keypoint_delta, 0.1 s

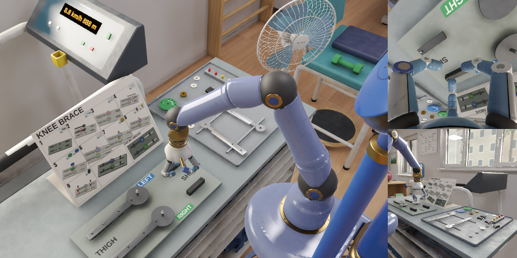R -41 1044 807, 0 100 0, -97 0 24, 38, tips 0 -29 132, 22 13 131, -23 13 131. Base. Camera 1138, 1 72 69, 100 -1 0

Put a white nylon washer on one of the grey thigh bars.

R523498537505501504494500496t500500501i503501502m497502501 B500500500
